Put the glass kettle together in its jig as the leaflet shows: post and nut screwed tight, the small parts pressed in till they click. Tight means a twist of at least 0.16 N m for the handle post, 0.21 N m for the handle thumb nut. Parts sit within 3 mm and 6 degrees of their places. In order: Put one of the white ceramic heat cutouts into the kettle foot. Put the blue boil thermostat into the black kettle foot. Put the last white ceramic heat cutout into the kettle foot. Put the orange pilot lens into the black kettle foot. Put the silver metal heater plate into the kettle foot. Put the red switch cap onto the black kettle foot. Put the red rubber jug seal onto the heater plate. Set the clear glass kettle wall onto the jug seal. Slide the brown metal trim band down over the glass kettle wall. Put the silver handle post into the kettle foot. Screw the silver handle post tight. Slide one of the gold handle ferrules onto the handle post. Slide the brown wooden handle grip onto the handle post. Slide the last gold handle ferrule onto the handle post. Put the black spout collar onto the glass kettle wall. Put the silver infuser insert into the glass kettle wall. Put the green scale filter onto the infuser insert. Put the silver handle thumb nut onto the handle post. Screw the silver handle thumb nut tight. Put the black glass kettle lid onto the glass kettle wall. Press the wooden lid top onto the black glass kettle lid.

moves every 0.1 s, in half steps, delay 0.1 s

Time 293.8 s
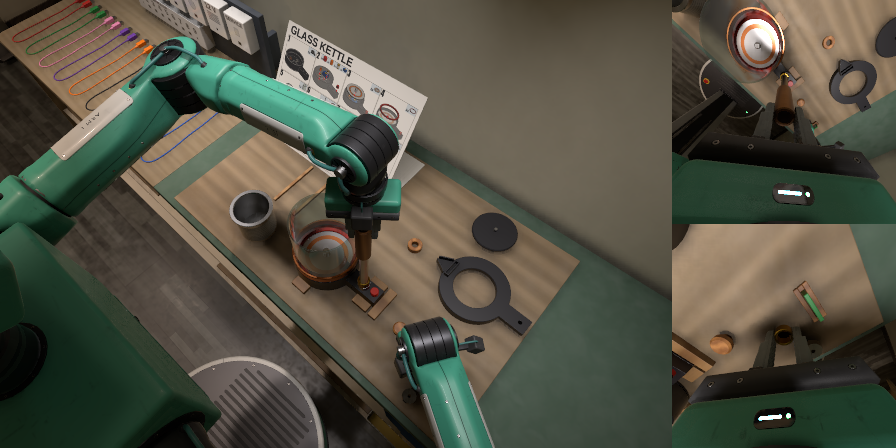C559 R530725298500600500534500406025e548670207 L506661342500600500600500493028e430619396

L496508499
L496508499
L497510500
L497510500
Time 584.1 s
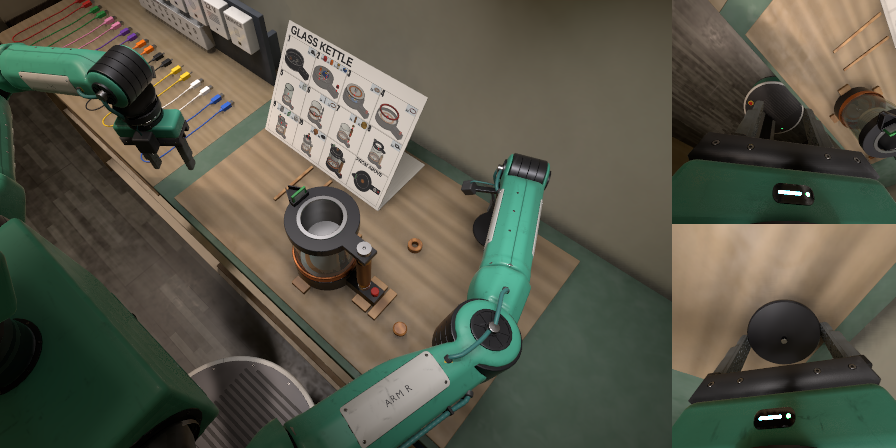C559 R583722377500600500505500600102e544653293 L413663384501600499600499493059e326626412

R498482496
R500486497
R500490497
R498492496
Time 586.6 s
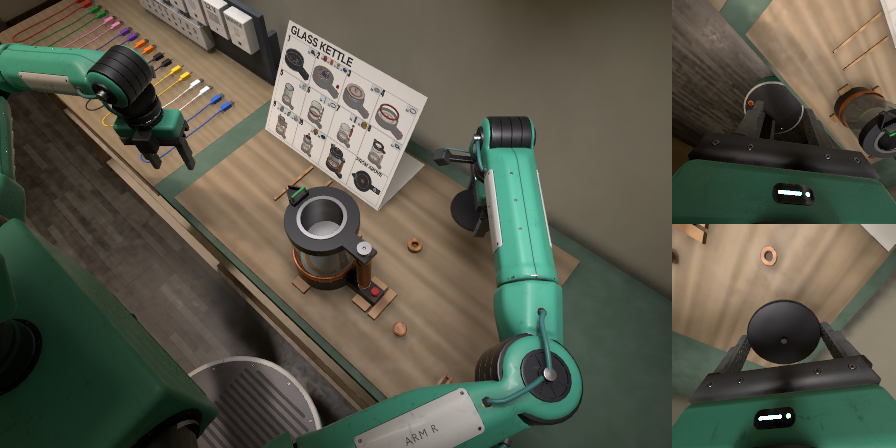C559 R562687370501600500505500600102e554639277 L413663384501600499600499493059e326626412

R442468492
R439470492
R438470493
R438470496
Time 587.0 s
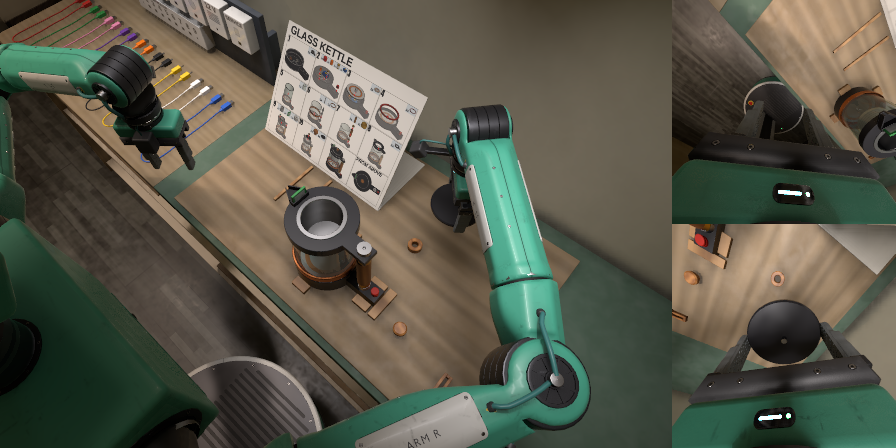C559 R549681368501600500505500600102e554637276 L413663384501600499600499493059e326626412

R438470496
R439468495
R438468493
R435470493
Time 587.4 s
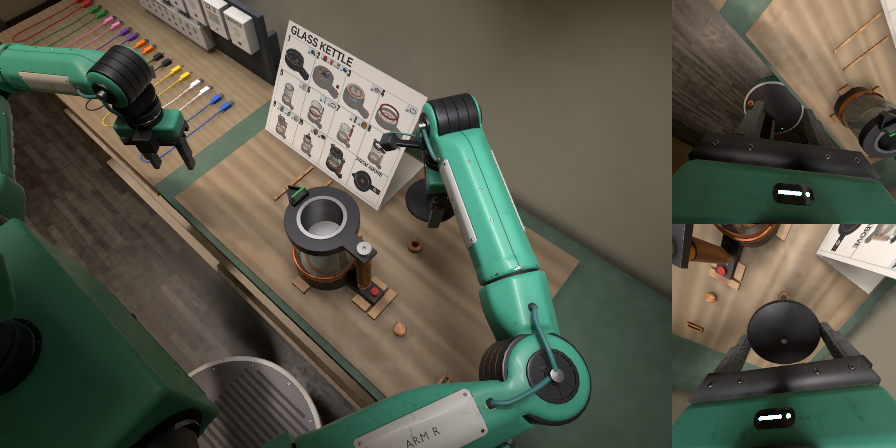C559 R536674368501600500505500600102e554635278 L413663384501600499600499493059e326626412

R436472492
R440476493
R440482490e495480514 Le506500500
R437486488e493464513
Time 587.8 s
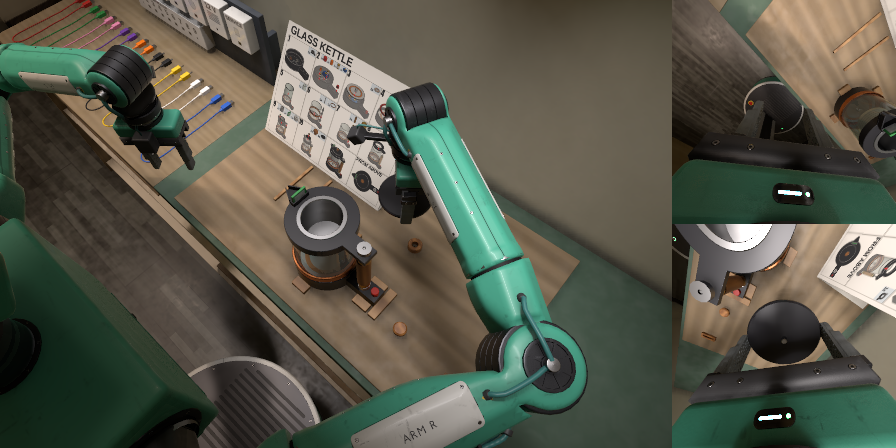C559 R523669367501600500505500600102e552632281 L413663384501600499600499493059e326626412

R437490488e493470513
R439492489 Le503504503
R439498489
R437502488
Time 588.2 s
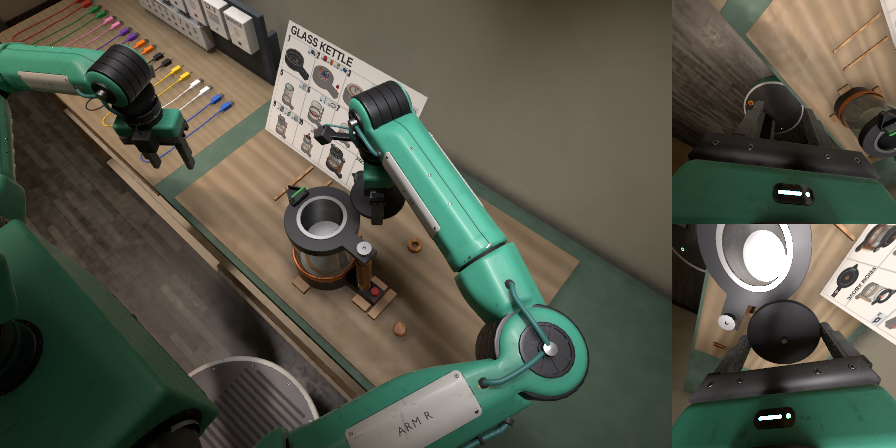C559 R510668365501600500505500600102e551628284 L413663384501600499600499493059e326627413

R437500488
R439500489
R442500489
R446502487
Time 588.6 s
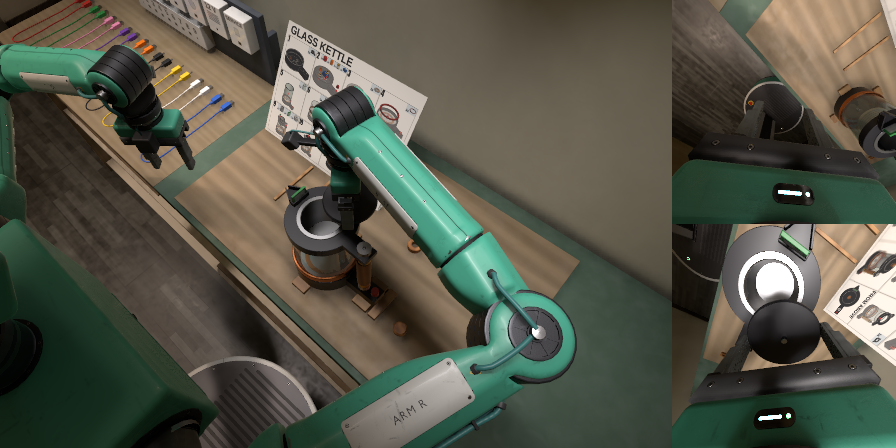C559 R496668363501600500505500600102e548628289 L413663384501600499600499493059e326627413

R452506490
R460510493
R471512492
R480514492
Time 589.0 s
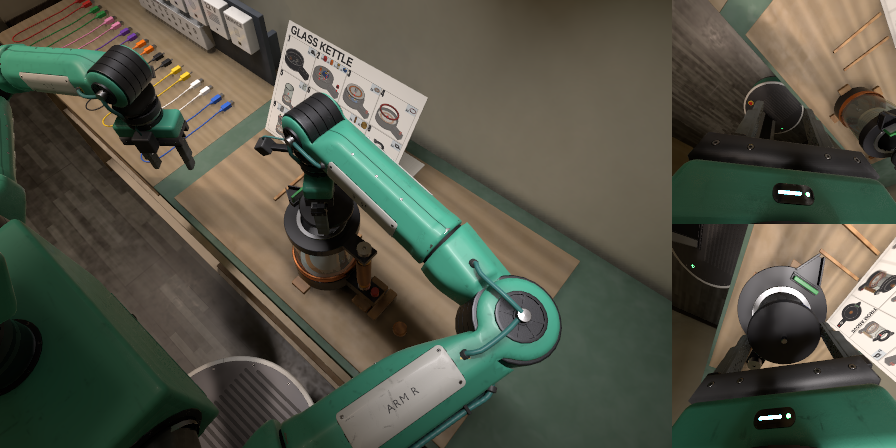C559 R487670362501600500505500600102e546629292 L413663384501600499600499493059e326627413

R489514495
R493514496
R497512497
R499510499
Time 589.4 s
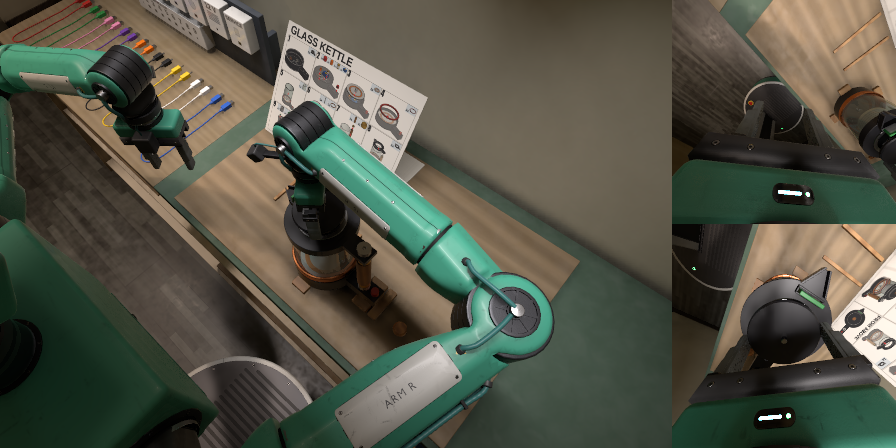C559 R484674361501600500505500600102e546631293 L413663384501600499600499493059e326627413

hold
R500502497
hold
hold
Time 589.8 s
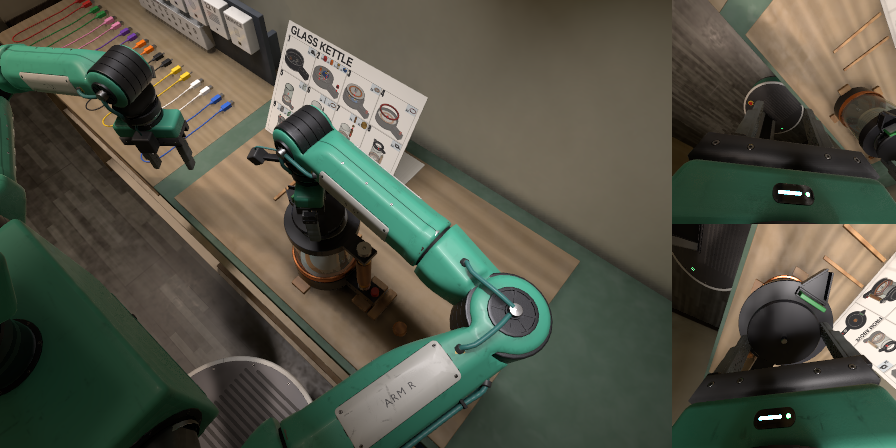C559 R484675362501600500505500600102e546631293 L413663384501600499600499493059e326627413

hold
hold
hold
R503498497
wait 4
R503498497
R504500498
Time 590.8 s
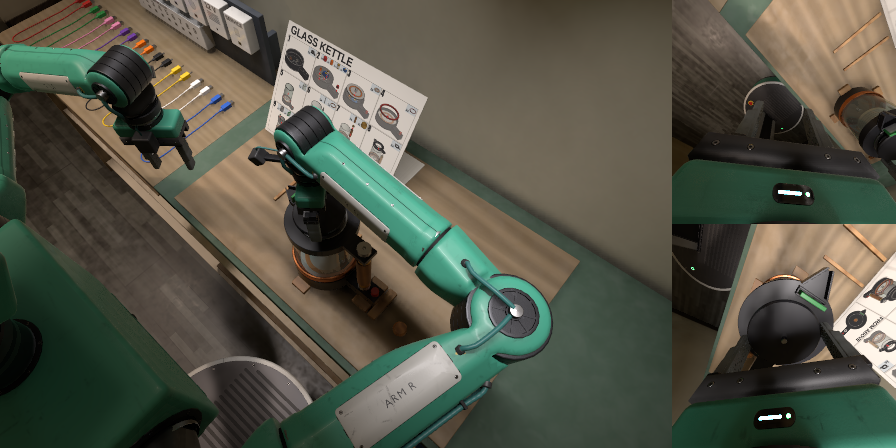C559 R485675362501600500505500600102e546631293 L413663384501600499600499493059e326627413

hold
R501500499
R503500497
R503500497
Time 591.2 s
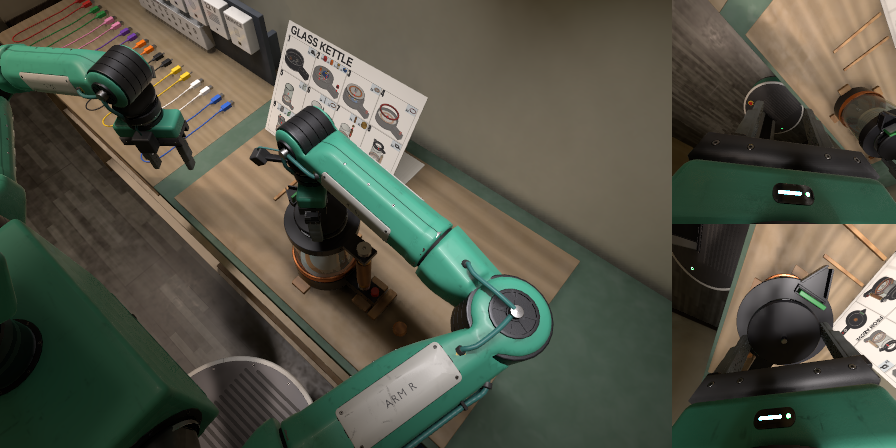C559 R485676362500600500505500600102e546632293 L413663384501600499600499493059e326627413

R504500498
hold
hold
hold
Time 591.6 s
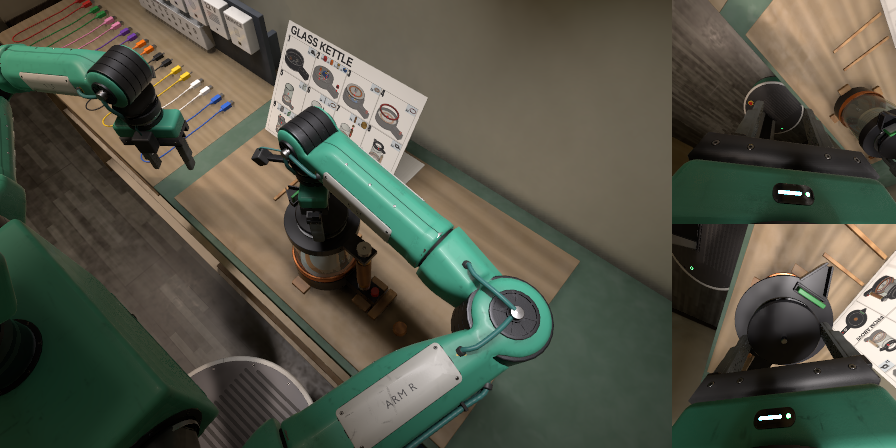C559 R486676362500600500505500600102e546632293 L413663384501600499600499493059e326627413

R500500497
hold
R501502499
hold
R500502497
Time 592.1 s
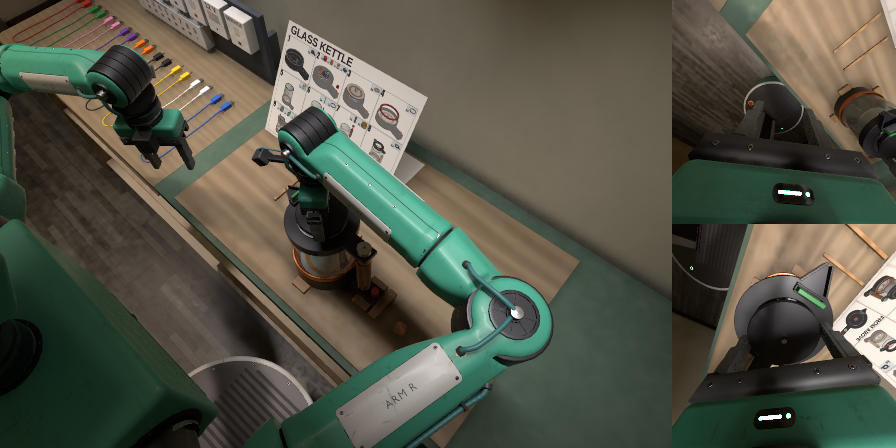C559 R486677362500600500505500600102e546632293 L413663384501600499600499493059e326627413

hold
R500500497
R500502497
hold
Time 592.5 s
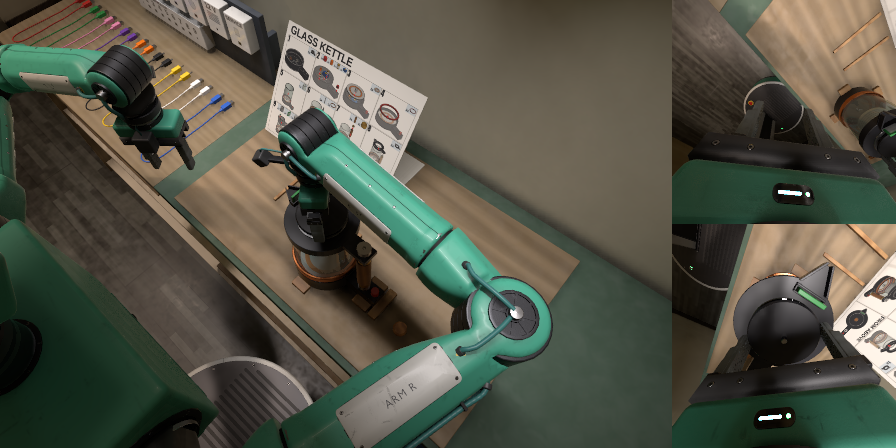C559 R486677362500600500505500600102e546632293 L413663384501600499600499493059e326627413

R501502496
hold
R500502497
R500502497
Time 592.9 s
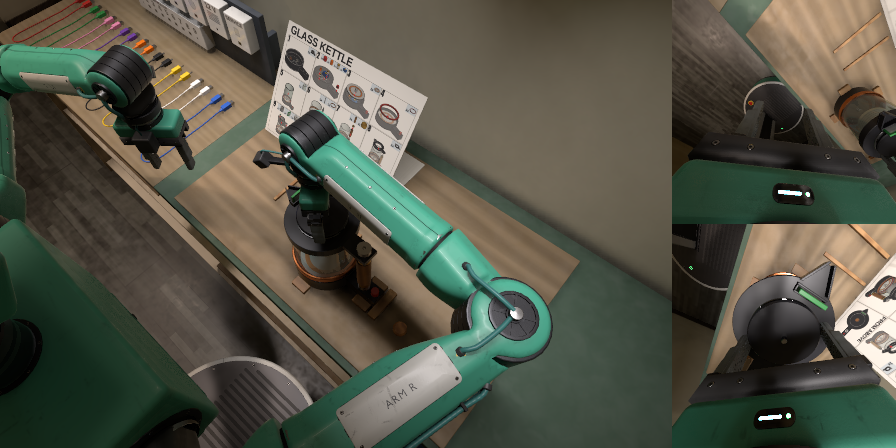C559 R486678362500600500505500600102e546633293 L413663384501600499600499493059e326627413

R500502497
R500502497
hold
R500502497
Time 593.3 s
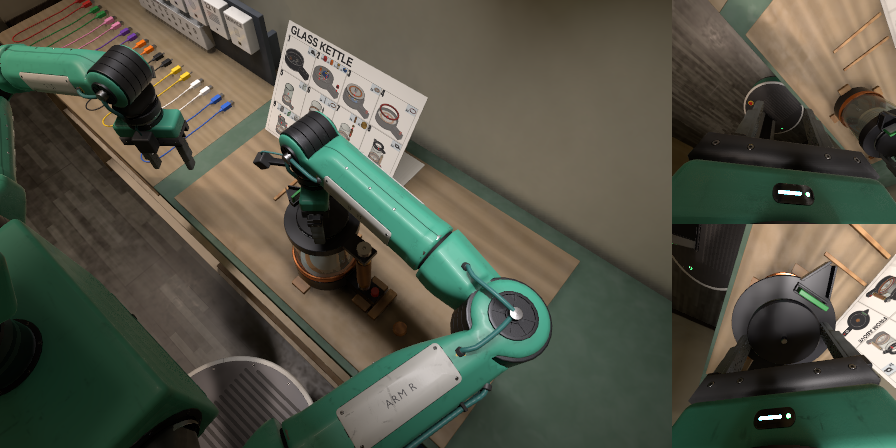C559 R486679362501600500505500600102e546633293 L413663384501600499600499493059e326627413

R500504497
R500498497
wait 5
R500498497500500500514
hold
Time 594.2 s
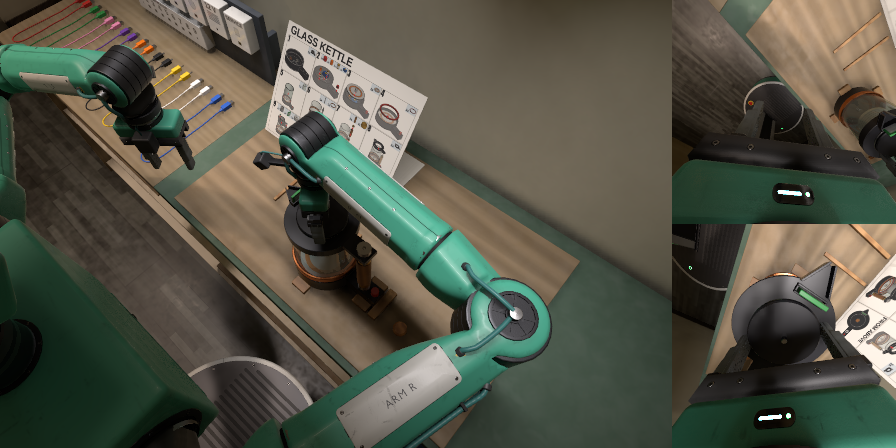C559 R486679362501600500505500600104e546633293 L413663384501600499600499493059e326627413

hold
hold
R500496497
R500490497
R500484497
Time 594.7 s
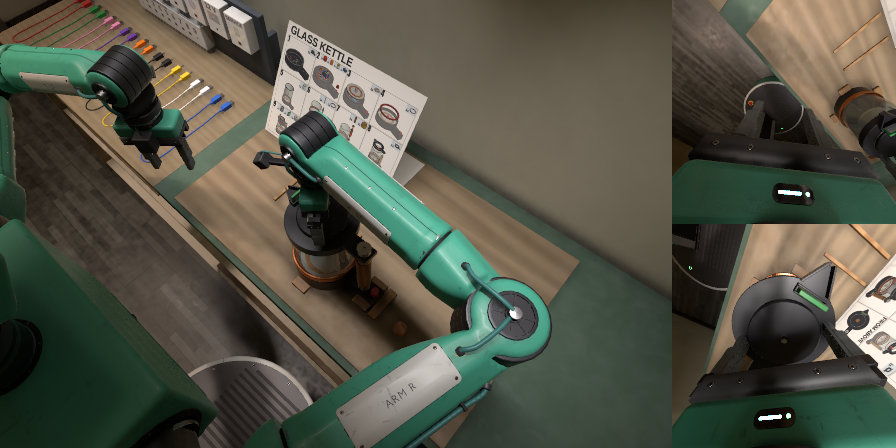C559 R486678362501600500505500600110e546633293 L413663384501600499600499493059e326627413

R500478497
R501472496
R501470496
R504470493
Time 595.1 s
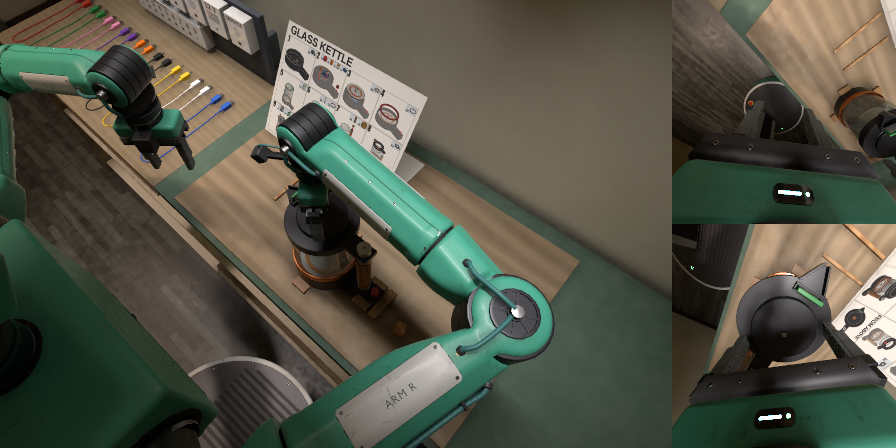C559 R486673362501600500505500600110e546630293 L413663384501600499600499493059e326627413

R508470488500500500494
R521476475
R533484462500498500494
R549492445
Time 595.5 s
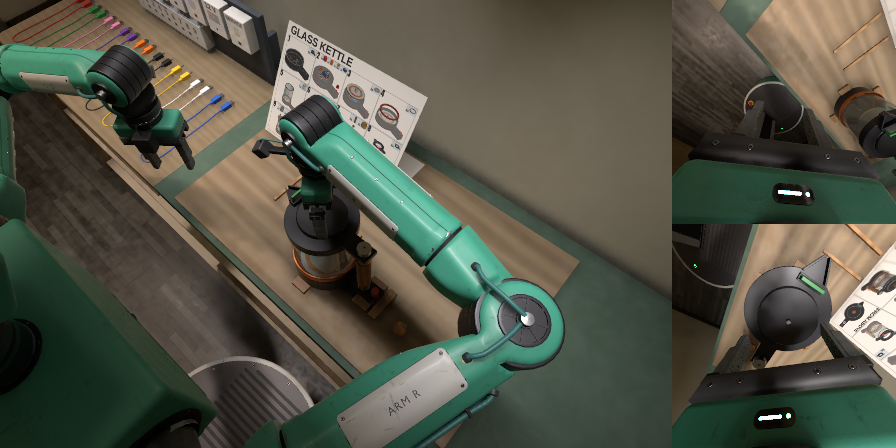C559 R490668358501600500504500600098e549628288 L413663384501600499600499493059e326627413

R560498433500500500494
R564500426
R564498426500500500494
R563498427
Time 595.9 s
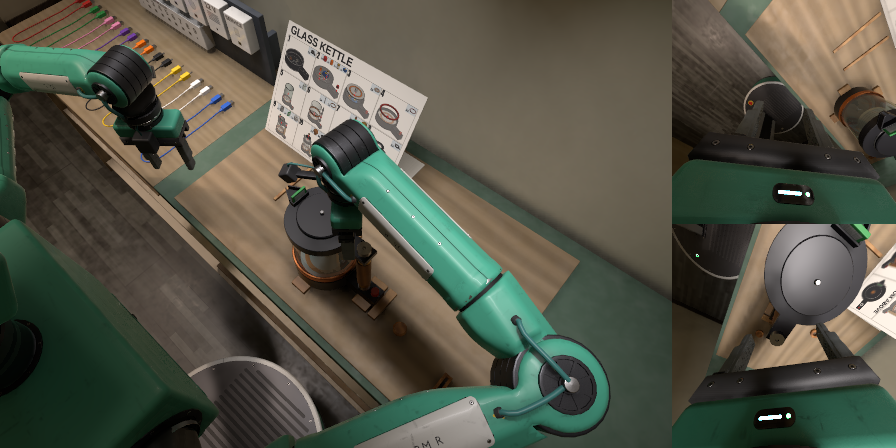C559 R503668343501600501504499600086e557629269 L413663384501600499600499493059e326627413

R562502429499500501494
R559506432
R556514435500500500494
R548530443
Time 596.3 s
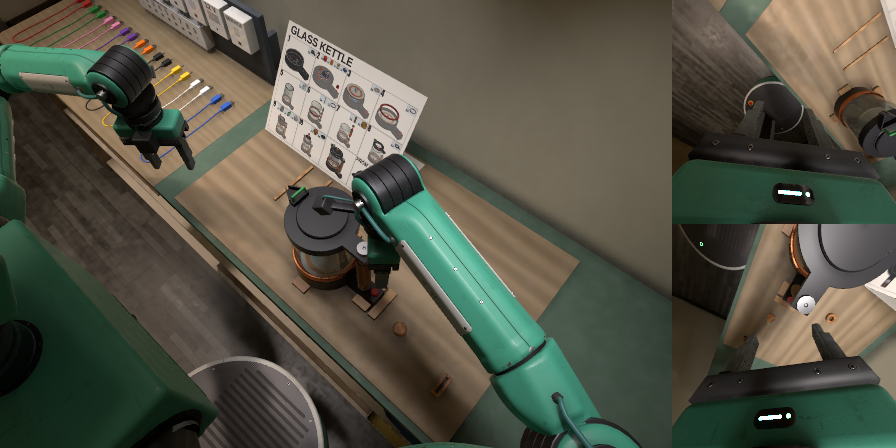C559 R516669329500600501504499600074e561632249 L413663384501600499600499493059e326627413

R540546452499500499494
R529560464
R522570471500500500494
R516574477e498524465
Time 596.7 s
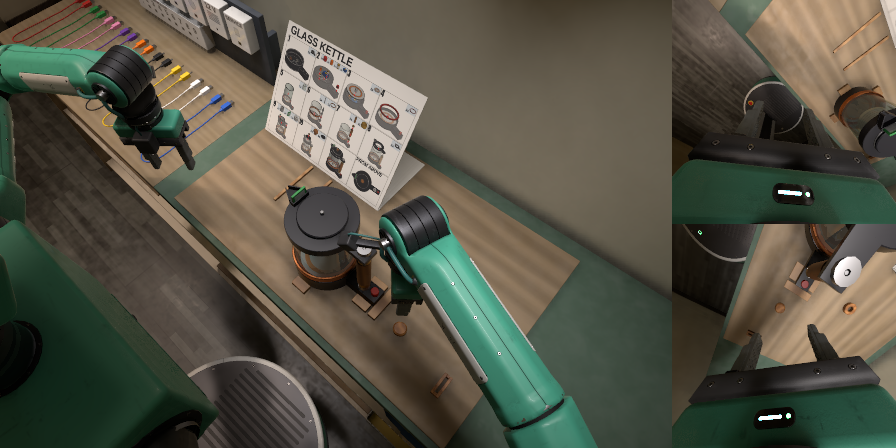C559 R523682321500600500504500600062e561637237 L413663384501600499600499493059e326627413

R512576484500502500494
R507576490
R503580494500500500494
R500578497
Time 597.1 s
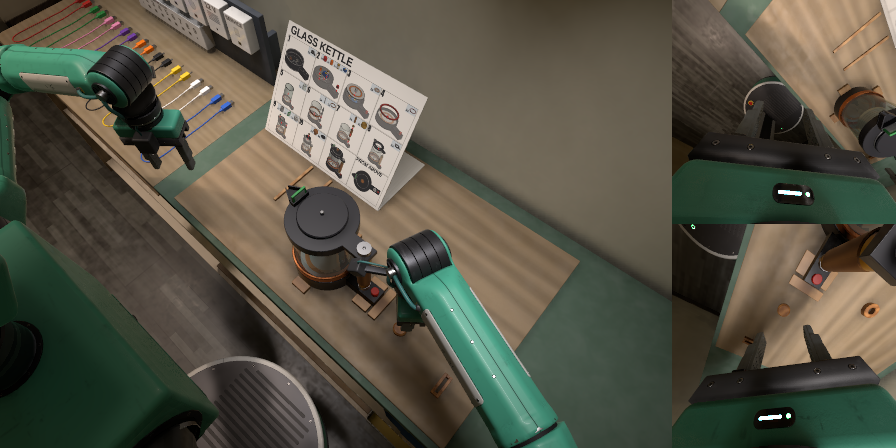C559 R525699319500600500504500600050e560643233 L413663384501600499600499493059e326627413

R499574499501500499496
R499566499
R499558499
R499544499
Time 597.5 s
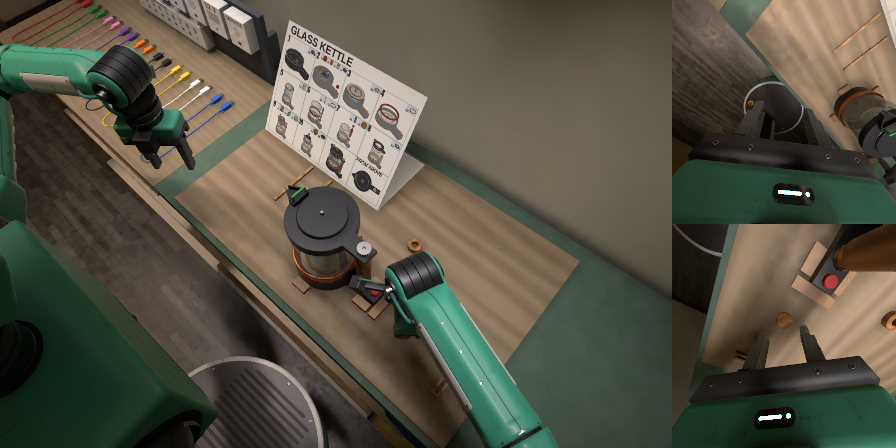C559 R525714319500600500504500600046e560650233 L413663384501600499600499493059e326627413

R497534497e499510504
R497526497e499504504
R499520499
R497514500
